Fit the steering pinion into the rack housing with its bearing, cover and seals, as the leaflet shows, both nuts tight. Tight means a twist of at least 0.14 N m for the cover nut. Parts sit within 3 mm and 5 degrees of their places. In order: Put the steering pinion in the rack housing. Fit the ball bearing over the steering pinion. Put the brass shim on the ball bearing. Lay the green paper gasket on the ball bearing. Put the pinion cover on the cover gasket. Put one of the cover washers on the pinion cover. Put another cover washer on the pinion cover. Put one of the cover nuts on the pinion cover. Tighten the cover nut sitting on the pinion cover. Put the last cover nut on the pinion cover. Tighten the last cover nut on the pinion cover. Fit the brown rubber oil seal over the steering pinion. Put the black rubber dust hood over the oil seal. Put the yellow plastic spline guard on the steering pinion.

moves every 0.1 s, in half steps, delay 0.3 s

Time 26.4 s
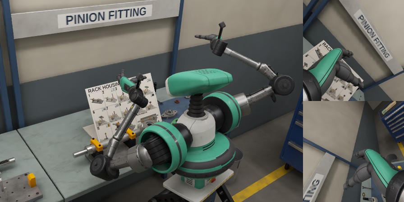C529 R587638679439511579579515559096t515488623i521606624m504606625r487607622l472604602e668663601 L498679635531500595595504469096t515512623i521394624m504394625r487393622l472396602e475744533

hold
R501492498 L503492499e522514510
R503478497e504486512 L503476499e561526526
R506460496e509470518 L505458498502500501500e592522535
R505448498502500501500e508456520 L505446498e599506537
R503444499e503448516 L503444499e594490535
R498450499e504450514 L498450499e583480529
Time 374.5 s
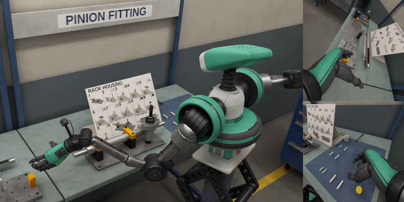C529 R619747698462578451420499560023t515520625i515573625m506544574r490540566l479539559e704677648 L409731538433548557549470582096t515512623i521394624m504394625r487393622l472396602e528743538

R512524503
hold
hold
hold
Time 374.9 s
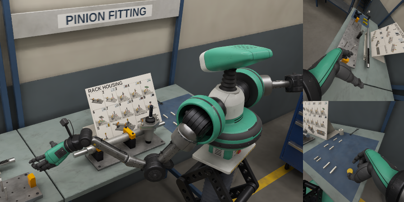C529 R633756701461578452422500562023t515520625i515573625m506544574r490540566l479539559e705680645 L409731538433548557549470582096t515512623i521394624m504394625r487393622l472396602e528743538

hold
hold
hold
R495512496
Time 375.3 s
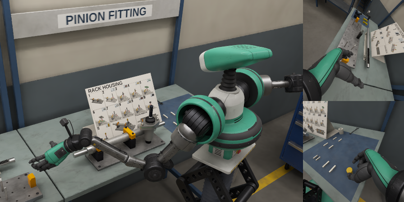C529 R634757701461579452422500562023t515520625i515573625m506544574r490540566l479539559e705681645 L409731538433548557549470582096t515512623i521394624m504394625r487393622l472396602e528743538

R493524490
R491534487
R492536490
R494530493
R499520497
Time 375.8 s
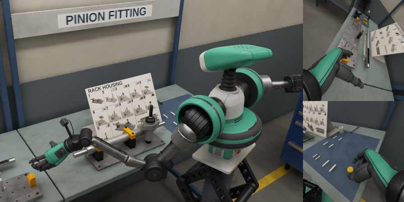C529 R633759700462579452422500562023t515520625i515573625m506544574r490540566l479539559e704681646 L409731538433548557549470582096t515512623i521394624m504394625r487393622l472396602e528743538

R501510498
hold
R500500500
hold
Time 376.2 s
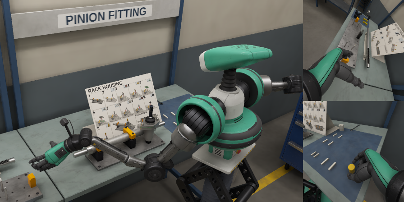C529 R632765699462579452422500562023t515520625i515573625m506544574r490540566l479539559e704683647 L409731538433548557549470582096t515512623i521394624m504394625r487393622l472396602e528743538

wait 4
Rt500507500i500495500
hold
Ri500495500
Rt500505500i500495500
Rt500505500i500495500
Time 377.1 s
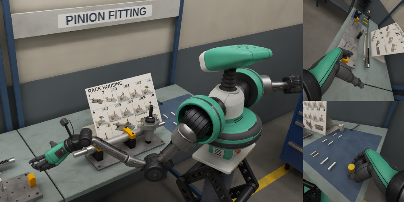C529 R632766699462579452422500562022t515521625i515573625m506544574r490540566l479539559e704684648 L409731538433548557549470582096t515512623i521394624m504394625r487393622l472396602e528743538

Ri500495500
Rt500501500i500499500
Rt500507498i501493498m500500499r500500499
Rt501513496i502487496m500500497r500500497l500500498
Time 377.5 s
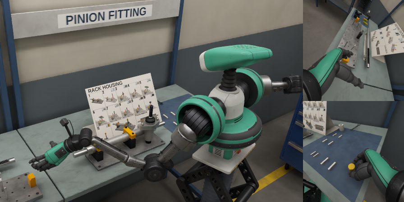C529 R632766699462579452422500562011t515529625i515567626m506544574r490540566l479539559e704684647 L409731538433548557549470582096t515512623i521394624m504394625r487393622l472396602e528743538

Rt502517494i503483494l501500497
Rm500500497r500500497
Rt501517495i502483495m500500497r500500497l501501497
Rt502517495m500500497r500500497
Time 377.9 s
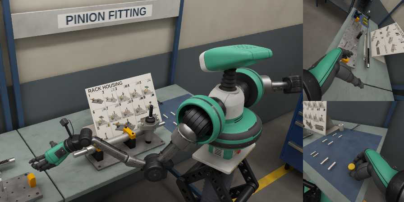C529 R632766699462579452422500562009t515530624i515565625m506544573r490540565l479539559e704684647 L409731538433548557549470582096t515512623i521394624m504394625r487393622l472396602e528743538

Rm500500497r500500497l500500498
Rm500500497r500500497l500500498
hold
R500494500m500500497r500501497l500501498
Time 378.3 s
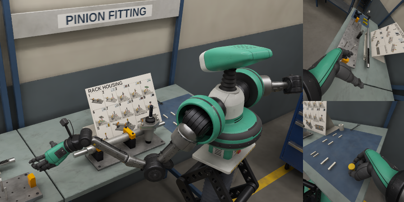C529 R632766699462579452422500562008t515531624i515565625m507544569r490540561l479539555e704684647 L409731538433548557549470582096t515512623i521394624m504394625r487393622l472396602e528743538

R500488500
R500482500m500500497
R498476499m500501498r499501499l500501499
R497458497
R490438493
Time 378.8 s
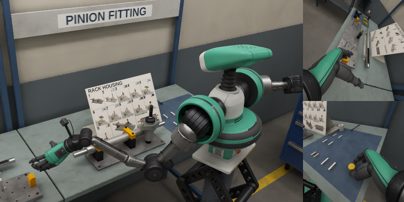C529 R632765699462579452422500562008t515531624i515565625m507544565r490541558l479540552e704683647 L409731538433548557549470582096t515512623i521394624m504394625r487393622l472396602e528743538

R470420480499498502500r500501499l500501499
R449410468497496501500
R437408460498494499500
R431410458500494500500
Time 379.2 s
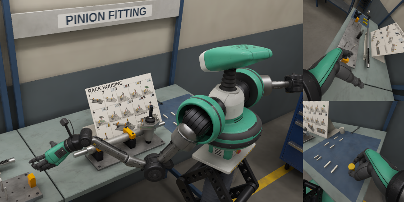C529 R631756698462579452422500562009t515531624i515565625m507545563r490542557l478541551e705680644 L409731538433548557549470582096t515512623i521394624m504394625r487393622l472396602e528743538

R429412457499492502500
R430410455
R430410455497494501500
R430412455499494502500
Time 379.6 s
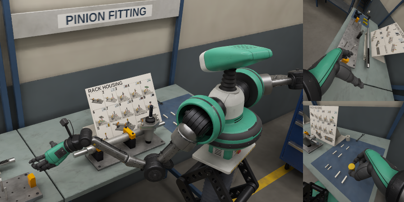C529 R621741692463579451420500560009t515531624i515565625m507545563r490542556l478542551e705672641 L409731538433548557549470582096t515512623i521394624m504394625r487393622l472396602e528743538

R428416454499492502500
R425418453499492502500
R421422451497492501500
R418428449499494502500
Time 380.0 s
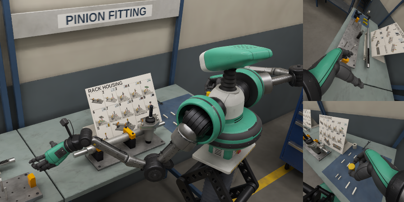C529 R607722684465579449418500557009t515531624i515565625m507545563r490542556l478542551e705667641 L409731538433548557549470582096t515512623i521394624m504394625r487393622l472396602e528743538

R414436448499494502500
R409444443499492502500
R406454442497492501500
R402466440499492502500
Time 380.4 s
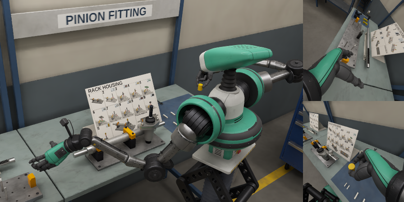C529 R591706674468579447415500552009t515531624i515565625m507545563r490542556l478542551e701664650 L409731538433548557549470582096t515512623i521394624m504394625r487393622l472396602e528743538

R404480441499492502500
R404492441499492502500
R403504443499492502500e356628610
R398510443499494502500
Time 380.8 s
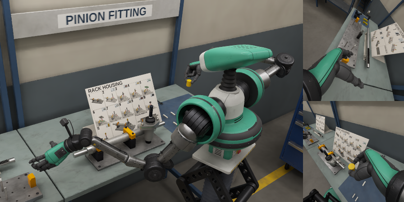C529 R570695662472579445411501546009t515531624i515565625m507545563r490542556l478542551e690664669 L409731538433548557548470582096t515512623i521394624m504394625r487393622l472396602e528743538

R396516438500492500500
R397520436500492500500
R406524431502494501500
R418526428502494501500
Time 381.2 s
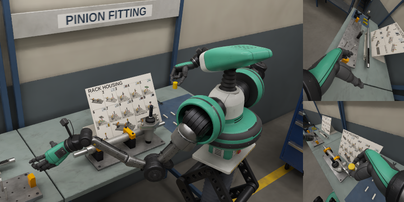C529 R551695650475578443409500541009t515531624i515565625m507545563r490542556l478542551e662686691 L409732538433548557548470582096t515512623i521394624m504394625r487393622l472396602e528743538

R441526432
R461526441
R482518461
hold
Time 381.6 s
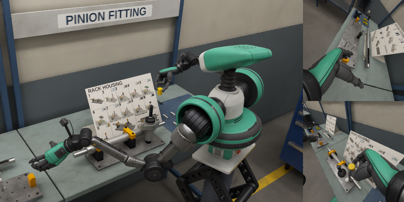C529 R533698638477578441407501536009t515531624i515565625m507545563r490542556l478542551e633699694 L409732538433548557548470582096t515512623i521394624m504394625r487393622l472396602e528743538

R501502498
hold
hold
hold
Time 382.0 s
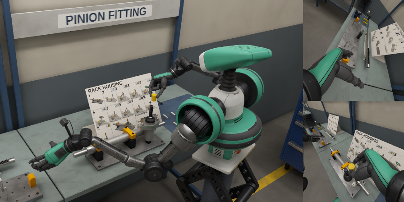C529 R526702628478578441406500535009t515531624i515565625m507545563r490542556l478542551e623702693 L409732538433548557549470582096t515512623i521394624m504394625r487393622l472396602e528743538

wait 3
R496502485
R492506470501500503500
R488508459
R489508462
